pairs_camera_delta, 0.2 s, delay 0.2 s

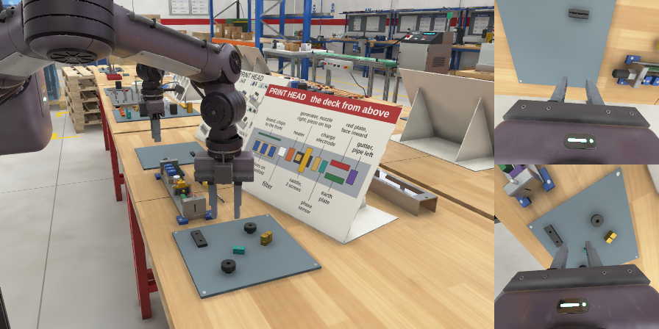R -43 94 787, 0 94 34, 100 0 -1, 34. L -290 -90 1262, 1 94 34, 37 31 -87, 36. Base. Camera 1329, 0 -94 -34

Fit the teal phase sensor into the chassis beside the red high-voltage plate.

R: position x=+28 y=+41 z=-27 rotation rx=-0.3 ry=+6.3 rz=+2.1 | L: position x=+0 y=+0 z=+0 | base forward=+0 left=+0 turn_left=+0.0
